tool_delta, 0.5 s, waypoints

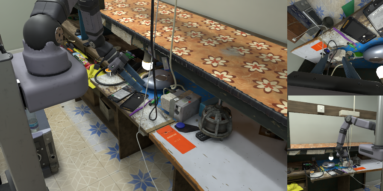R -15 641 1092, 68 71 -19, 16 10 98, 60. Camera 787, 0 54 84, 100 0 0

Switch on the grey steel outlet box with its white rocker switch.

R478490571503495522475
